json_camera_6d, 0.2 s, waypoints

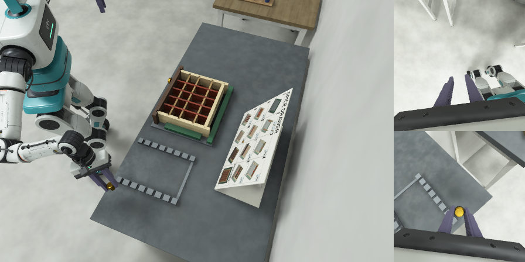R -335 213 964, 25 69 68, -93 37 -4, 28. L -512 -672 1348, 0 51 86, 8 86 -51, 34. Base. Camera 1021, 0 -51 -86
{"right": {"position": [-0.335, 0.213, 0.964], "rotation": [0.277, 0.626, -0.729, -0.929, 0.368, -0.037], "gripper": 0.028}, "left": {"position": [-0.512, -0.672, 1.348], "rotation": [0.997, -0.068, 0.041, 0.079, 0.859, -0.506], "gripper": 0.034}, "base": [0.000, 0.000, 0.000]}

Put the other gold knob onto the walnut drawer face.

{"right": {"position": [-0.333, 0.188, 0.974], "rotation": [0.302, 0.516, -0.802, -0.888, 0.457, -0.041], "gripper": 0.000}, "left": {"position": [-0.511, -0.672, 1.348], "rotation": [0.997, -0.069, 0.039, 0.079, 0.864, -0.497], "gripper": 0.034}, "base": [0.001, 0.000, 0.000]}
